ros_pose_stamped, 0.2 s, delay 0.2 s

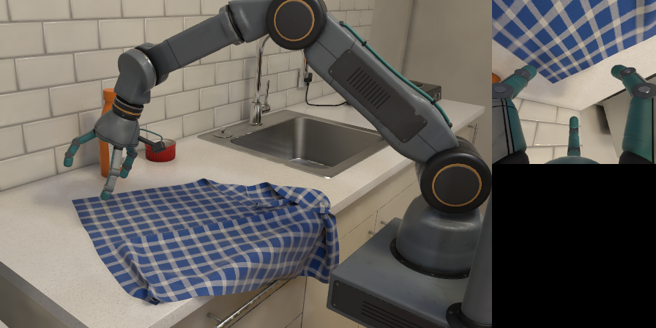R 675 318 1006, 30 25 -92, -11 97 22, 124, tips 0 -70 146, 61 35 147, -61 35 147. Camera -139 882 1412, 56 -74 -36, -78 -62 5
pose: {position: {x: 0.6751, y: 0.3181, z: 1.0065}, orientation: {x: -0.037, y: 0.980, z: 0.120, w: 0.157}}
gripper: {position: 0.1241}
thumb: {thumb_x: 0.0000, thumb_y: -0.0702, thumb_z: 0.1464}
index: {index_x: 0.0608, index_y: 0.0348, index_z: 0.1469}
middle: {middle_x: -0.0606, middle_y: 0.0348, middle_z: 0.1466}

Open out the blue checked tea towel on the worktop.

pose: {position: {x: 0.7219, y: 0.3114, z: 0.9663}, orientation: {x: -0.003, y: 0.964, z: 0.133, w: 0.231}}
gripper: {position: 0.1246}
thumb: {thumb_x: 0.0000, thumb_y: -0.0704, thumb_z: 0.1463}
index: {index_x: 0.0611, index_y: 0.0349, index_z: 0.1469}
middle: {middle_x: -0.0609, middle_y: 0.0348, middle_z: 0.1465}
